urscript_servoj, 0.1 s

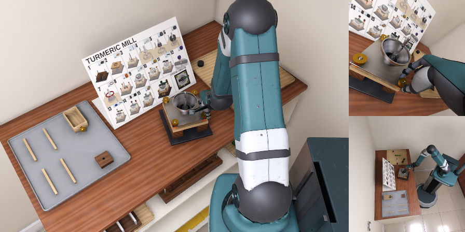R joints 83 42 128 -26 0, 136 -464 104, 0 0 -100, 13 -99 0, 3, tips 5 33 125, 26 59 126, 7 44 73. Torso joints 861. Base. Camera 223 281 1029, 2 -62 -78, -100 -2 -1
servoj([1.4405, 0.7245, 2.2266, -0.4523, 0.0024])
rq_move(247)
set_thumb([0.005, 0.033, 0.125])
set_index([0.026, 0.059, 0.126])
set_middle([0.007, 0.044, 0.073])
set_torso([0.861])
set_base([0.000, 0.000, 0.0000])

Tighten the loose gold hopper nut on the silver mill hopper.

rq_move(255)
set_thumb([0.018, 0.045, 0.121])
set_index([0.019, 0.048, 0.121])
set_base([0.000, 0.000, 0.0001])
